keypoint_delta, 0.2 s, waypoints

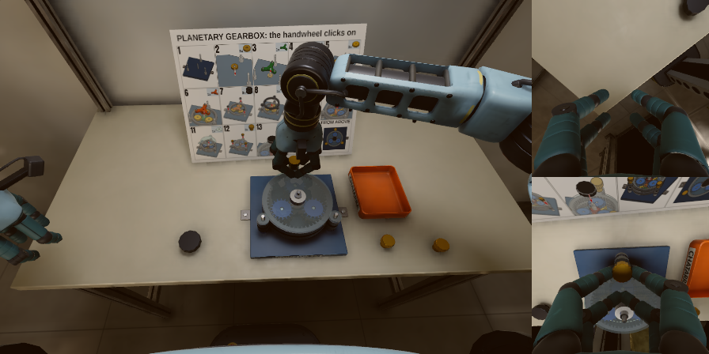R 60 443 328, 0 100 0, 100 0 0, 19, tips 18 -15 130, 19 20 131, -19 6 127, -19 -4 127. L -374 404 157, 0 100 0, 77 0 -64, 28, tips 19 22 131, 19 -23 131, -19 -22 131, -19 21 131. Base. Head -1 56. Camera 538, 0 83 56, 100 0 0

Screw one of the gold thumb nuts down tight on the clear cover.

R489500505521499516481499485t500521490i500469485m500481489r500517489 L501499500504500497497500503t500501500i500500500m500500500r500500500 B499501499
